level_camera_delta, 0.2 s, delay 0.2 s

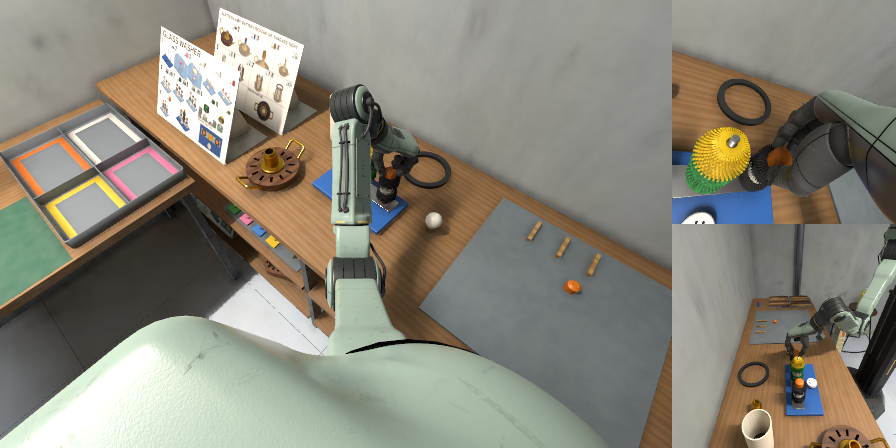R 144 609 589, 0 100 0, 96 0 27, 22, tips 21 36 149, 32 77 150, 8 78 150, -14 52 67. Base. Camera 767, 0 83 56, 100 0 0

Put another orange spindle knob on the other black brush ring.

R501497499500455500503t499498500i500501500m500502500r500500500
